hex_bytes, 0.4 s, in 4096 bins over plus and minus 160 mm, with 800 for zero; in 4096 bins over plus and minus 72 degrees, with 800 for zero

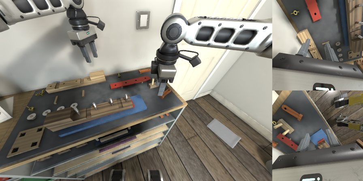R 97 262 278, 0 100 0, -7 0 -100, 52. L -220 203 436, 0 100 0, -26 0 -97, 48. Base. Head 0 45. Camera 421, 0 71 71, 100 0 0

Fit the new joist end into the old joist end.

8008008008008008008767428267CC80E7FC79C913800800800800800
